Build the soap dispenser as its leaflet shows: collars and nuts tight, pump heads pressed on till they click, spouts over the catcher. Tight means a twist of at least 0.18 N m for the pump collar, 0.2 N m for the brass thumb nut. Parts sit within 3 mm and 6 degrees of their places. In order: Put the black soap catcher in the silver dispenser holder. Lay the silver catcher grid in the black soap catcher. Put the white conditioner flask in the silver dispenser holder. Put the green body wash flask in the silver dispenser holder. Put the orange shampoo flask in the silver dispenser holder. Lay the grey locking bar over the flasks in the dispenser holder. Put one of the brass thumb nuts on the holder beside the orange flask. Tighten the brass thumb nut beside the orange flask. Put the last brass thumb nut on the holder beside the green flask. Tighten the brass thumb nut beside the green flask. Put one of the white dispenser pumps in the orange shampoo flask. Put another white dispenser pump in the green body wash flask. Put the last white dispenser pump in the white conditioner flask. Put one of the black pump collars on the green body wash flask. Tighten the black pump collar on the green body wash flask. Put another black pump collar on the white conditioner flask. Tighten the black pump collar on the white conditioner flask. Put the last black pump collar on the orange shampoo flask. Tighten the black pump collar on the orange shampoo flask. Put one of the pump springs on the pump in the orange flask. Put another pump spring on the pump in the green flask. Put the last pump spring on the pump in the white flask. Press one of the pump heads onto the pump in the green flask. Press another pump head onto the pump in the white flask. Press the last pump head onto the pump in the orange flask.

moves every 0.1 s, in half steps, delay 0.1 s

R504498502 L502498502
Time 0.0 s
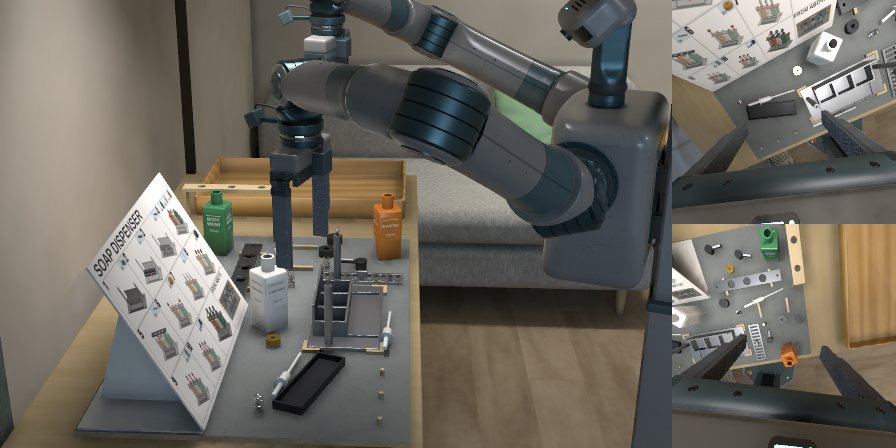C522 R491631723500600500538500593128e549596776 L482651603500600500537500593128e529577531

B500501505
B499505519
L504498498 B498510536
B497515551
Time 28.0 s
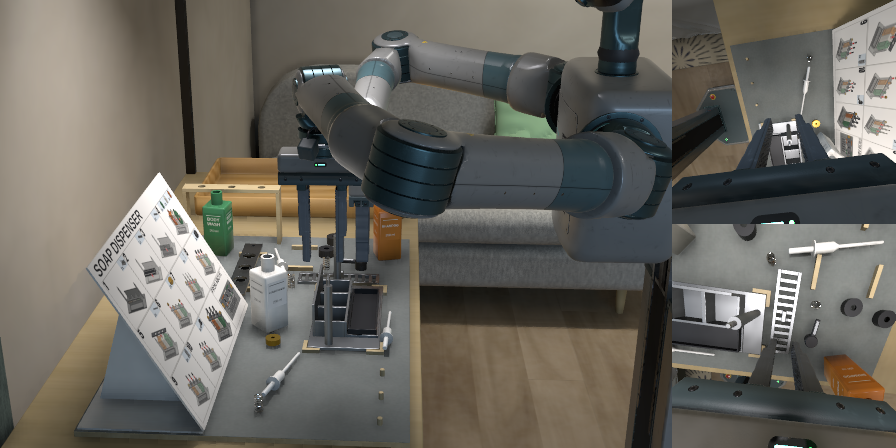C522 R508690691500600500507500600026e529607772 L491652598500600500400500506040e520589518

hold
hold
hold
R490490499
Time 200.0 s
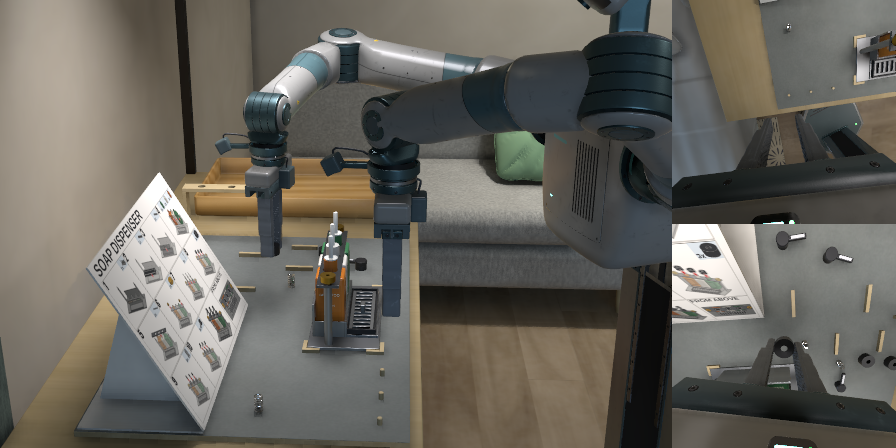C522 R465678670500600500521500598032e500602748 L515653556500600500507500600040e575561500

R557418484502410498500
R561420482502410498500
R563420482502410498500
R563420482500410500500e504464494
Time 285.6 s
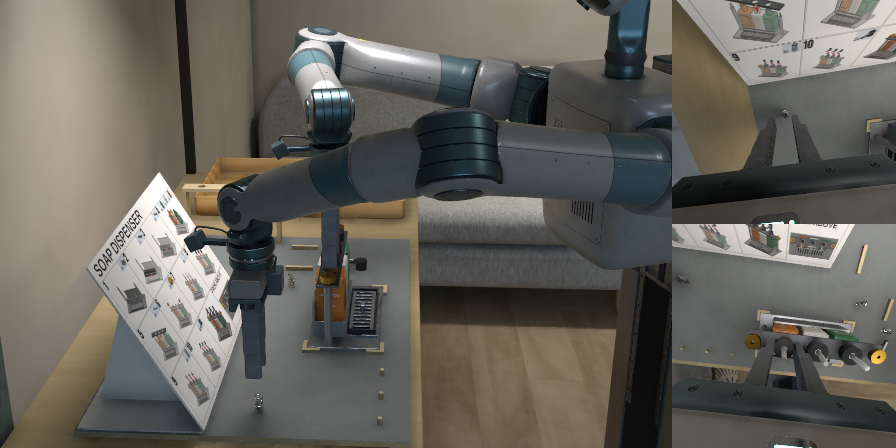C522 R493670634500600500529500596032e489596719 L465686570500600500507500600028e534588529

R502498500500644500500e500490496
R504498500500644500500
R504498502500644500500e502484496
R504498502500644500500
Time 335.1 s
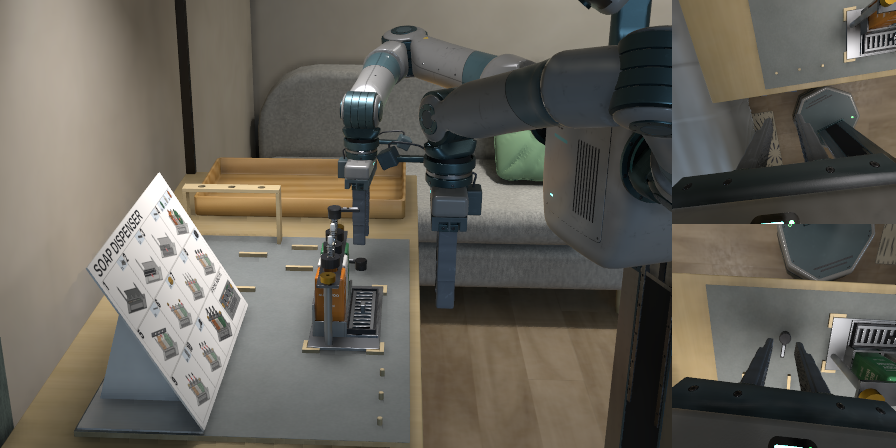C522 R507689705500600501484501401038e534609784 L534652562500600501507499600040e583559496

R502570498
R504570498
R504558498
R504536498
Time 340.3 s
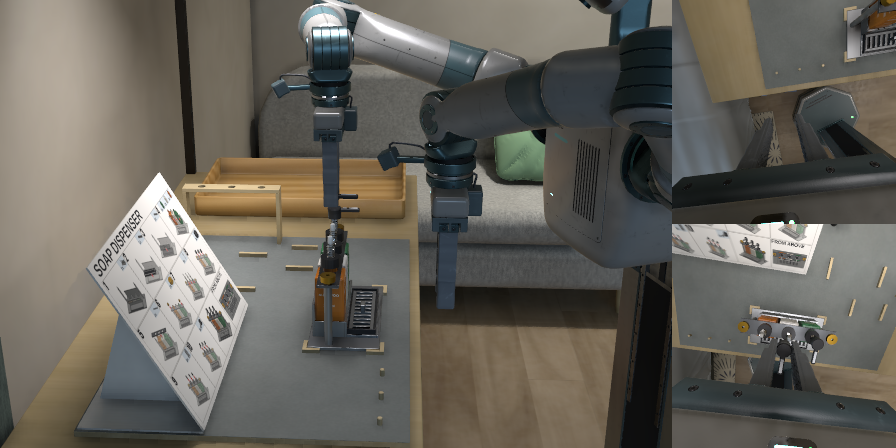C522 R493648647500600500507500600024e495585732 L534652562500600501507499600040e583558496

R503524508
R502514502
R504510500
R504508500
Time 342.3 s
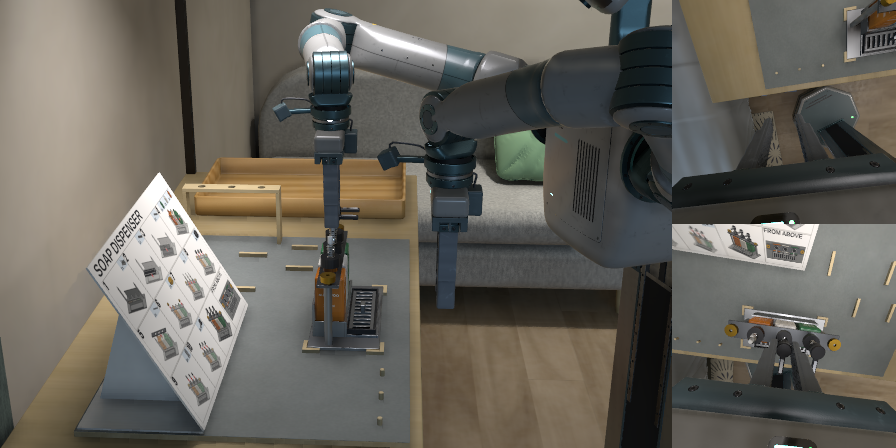C522 R493658649500600500507500600024e494590734 L534652562500600501507499600040e583558496

R502520502
R502518502
hold
R502504502
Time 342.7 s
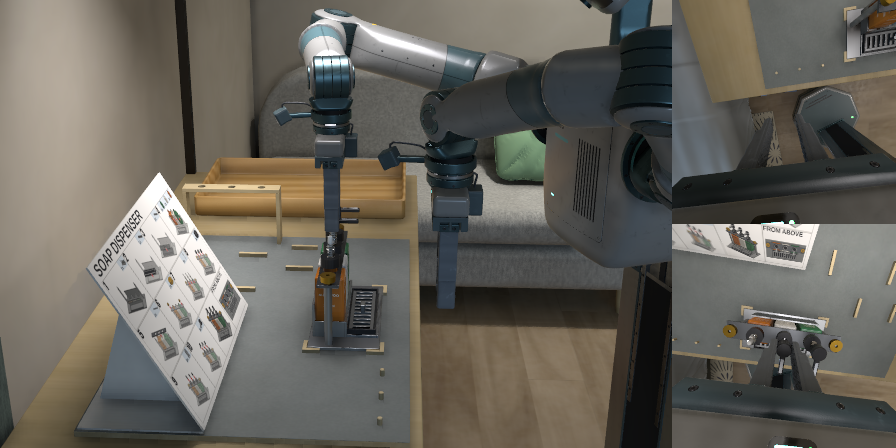C522 R494660649500600499507501600024e494591734 L534652562500600501507499600040e582559496

R502498502
R502494502
R502492500
hold
R502492500
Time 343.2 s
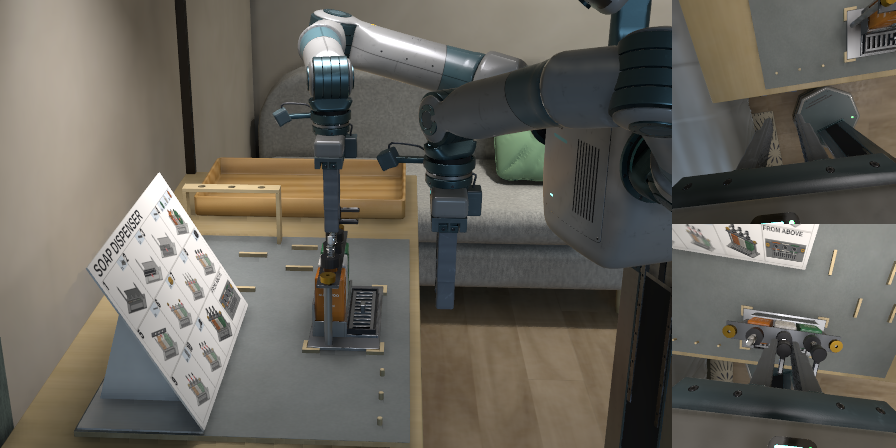C522 R493659649501600500507500600024e494591734 L534653562500600501507499600040e583559496

hold
hold
R502492500500500500515
R502494500500500500512
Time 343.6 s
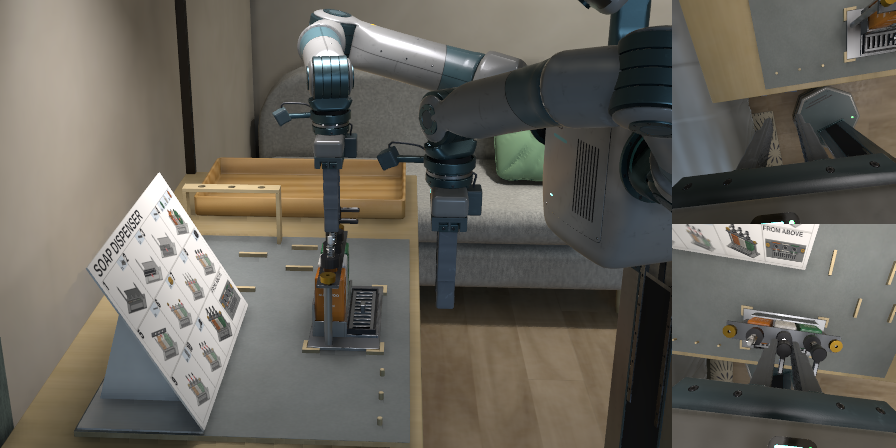C522 R493659649501600500507500600029e494591734 L534652562500600501507499600040e583558496

hold
R502500502
hold
hold
R504486500
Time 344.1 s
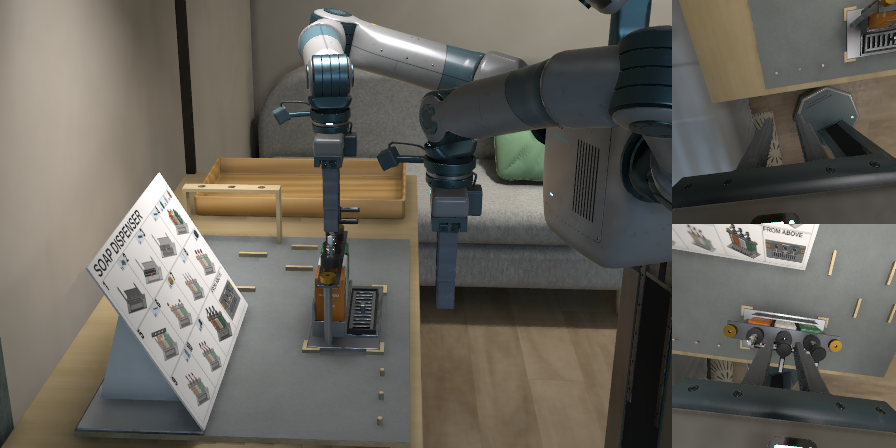C522 R493659649501600500507500600036e494590734 L534652562500600501507499600040e583559496

R504466500
R500446500500506500500
R496438502500514498500
R479450512500524494500
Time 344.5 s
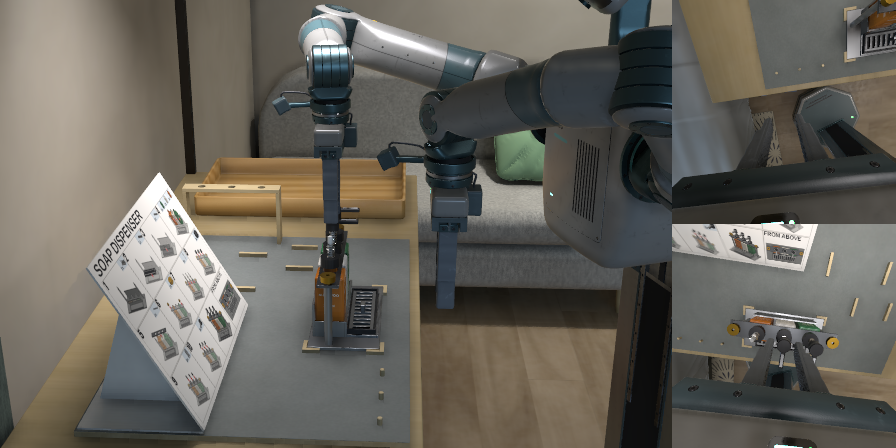C522 R493653649501600500508500600036e495588734 L534652562500600501507499600040e583558496

R454478523499534492500
R424508537497542490504e508518526
R403532547497546490500e506530528
R392544554495550490500e506536530
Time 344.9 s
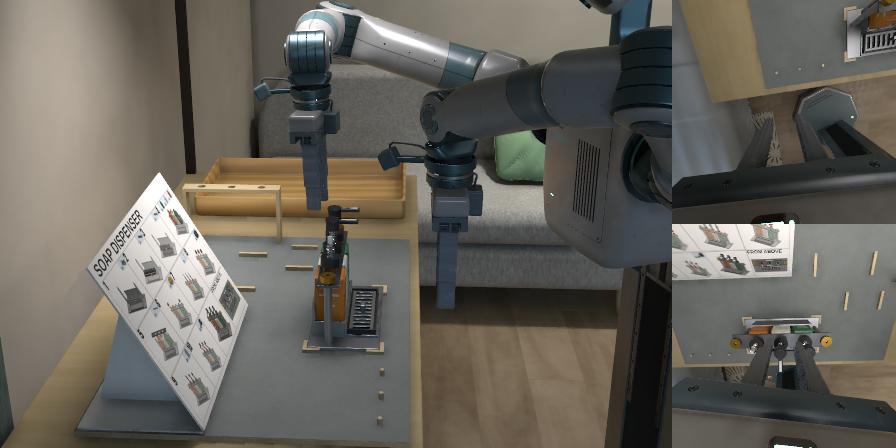C522 R485650652505600498527500596040e496587736 L534652562500600501507499600040e583559496

R388548554495550490497
R386550554495550490500
R383552552493550490500
R381552552493552492500
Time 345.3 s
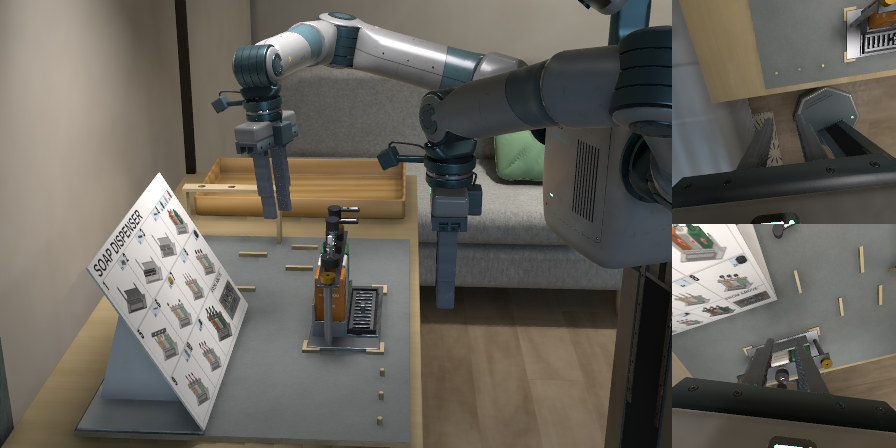C522 R466658661511599493553500585037e497593741 L534652562500600501507499600040e583559496

R379552553494552494500
R379552553494552494500
R381552552492550495504
R381552550492550495500e484532471
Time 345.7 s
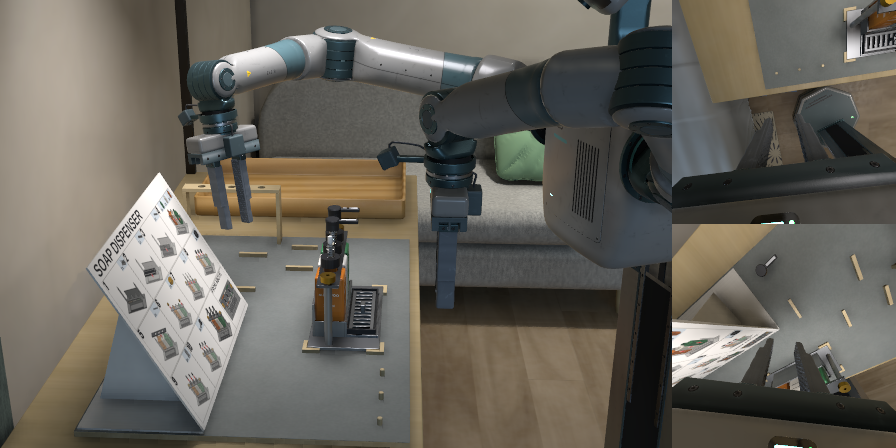C522 R447667669514598486575499566037e496600741 L534652562500600501507499600040e583559496

R381550548490550497500
R383550546490550499500
R387550544490550499500
R404550535492542501500
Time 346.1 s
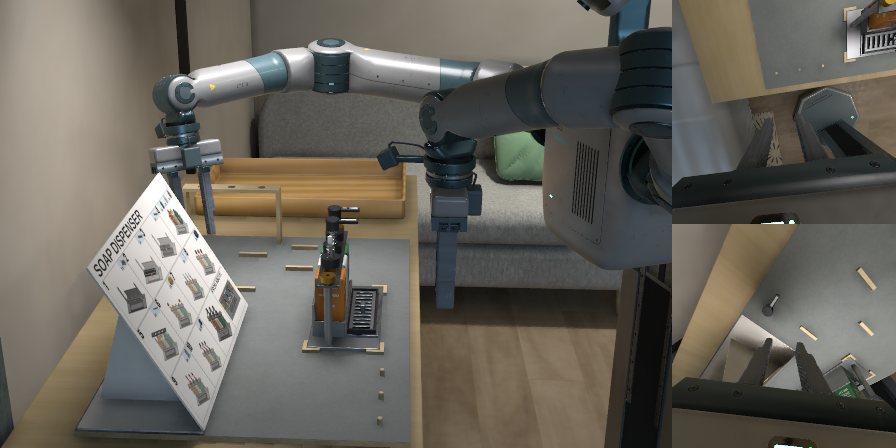C522 R427675677512596477590499543041e493606737 L534652562500600501507499600040e583559496

R429550523494532500500
R459540509498518502503
R480524501500510502500
R494508498500504502495
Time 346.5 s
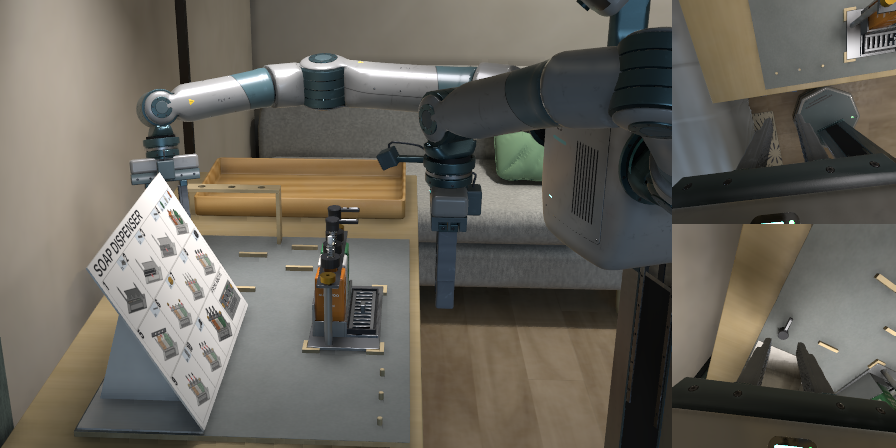C522 R416683681509595471596499527044e490612730 L534652562500600501507499600040e583559496

hold
hold
hold
hold
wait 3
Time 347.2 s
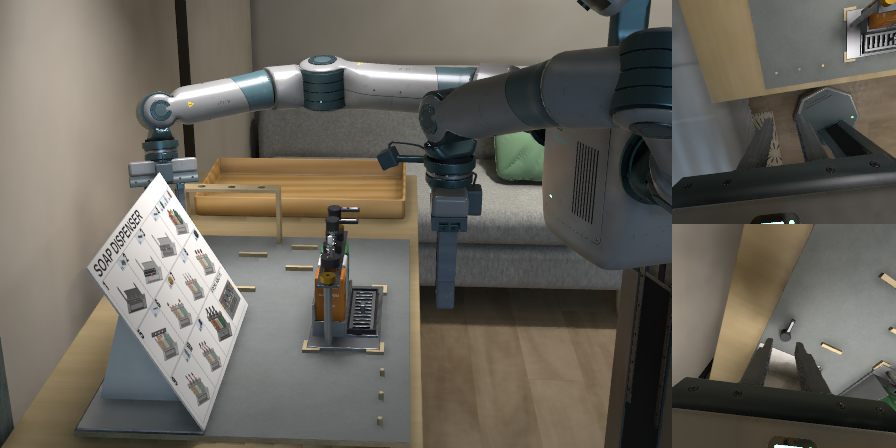C522 R415684681508595471597500526039e490613729 L534652562500600501507499600040e583559496

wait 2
R507518491
R511542485
R514570477500498500500
R516584473
R514580475
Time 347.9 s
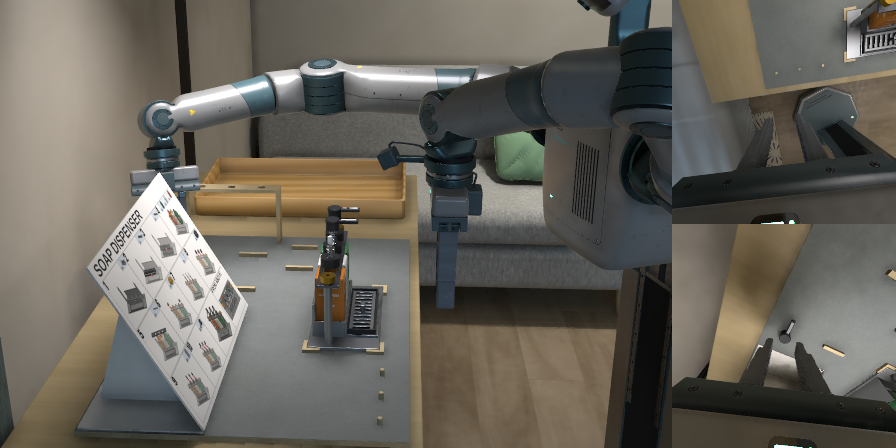C522 R416691679508596472597499526039e490617728 L534652562500600501507499600040e583559496

R511564479
R507538487500500502500
hold
hold
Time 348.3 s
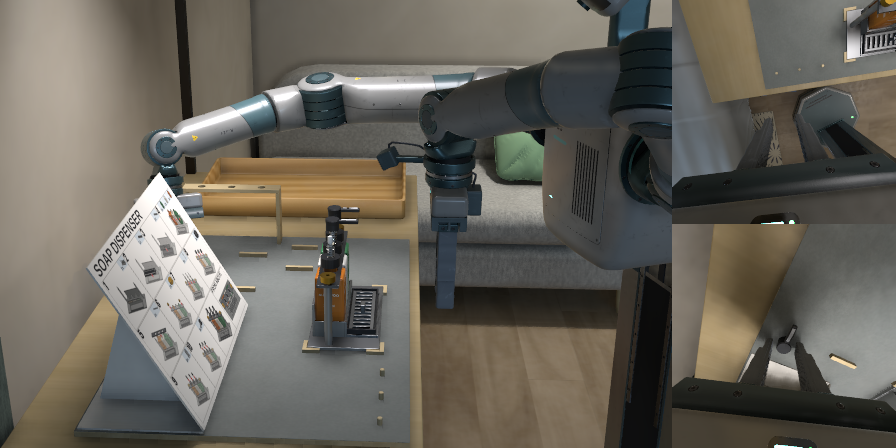C522 R417701676508595471596499526039e490621727 L534652562500600501507499600040e583559496

hold
hold
R502498500500500500461
hold
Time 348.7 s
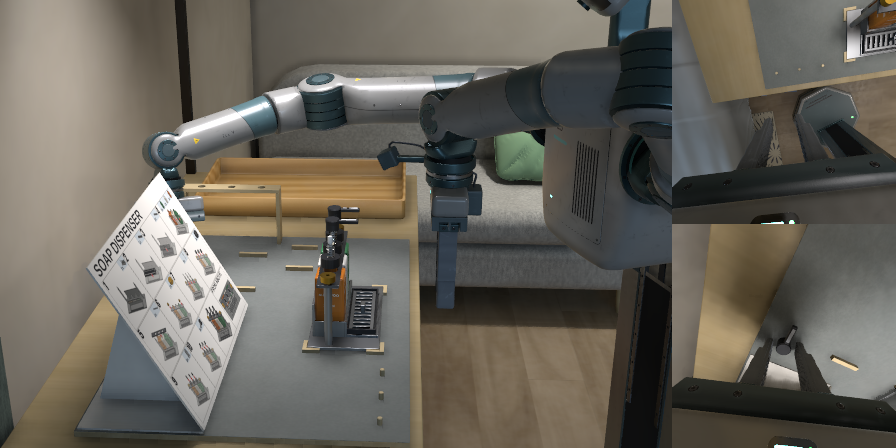C522 R417702675508596472596500526033e490622727 L534652562500600501507499600040e583559496

hold
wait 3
R499480512
R494462526
R485434545
